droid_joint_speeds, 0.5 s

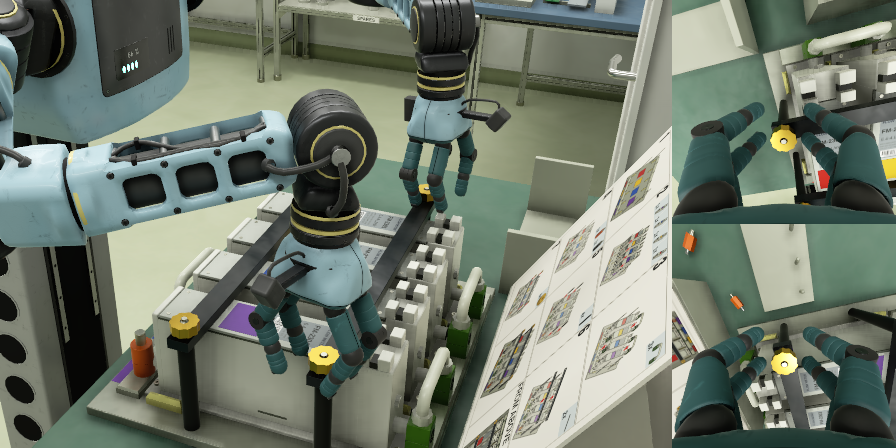R joints 69 59 -62 93 76 -103 -137, 498 -343 156, -2 -8 -100, -98 21 0, 38, tips 19 -28 131, 19 27 131, -19 28 131, -19 -28 131. L joints 89 22 -88 85 85 -88 139, 520 49 156, 8 -2 -100, -23 -97 0, 39, tips 19 28 131, 19 -28 131, -19 -28 131, -19 28 131. Torso joints 737. Base. Camera 710 -896 636, -29 82 -49, 94 35 3

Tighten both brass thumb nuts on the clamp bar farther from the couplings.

[0.03, 0.01, -0.04, 0.00, 0.01, 0.05, -0.43, 0.65, 0.000, 0.000, 0.000, 0.000, 0.000, 0.000, 0.000, 0.000, 0.000, 0.000, 0.000, 0.000, -0.01, 0.01, 0.01, 0.02, -0.02, -0.02, 0.45, 0.65, 0.000, 0.000, 0.000, 0.000, 0.000, 0.000, 0.000, 0.000, 0.000, 0.000, 0.000, 0.000, 0.000, 0.000, 0.000, 0.000]
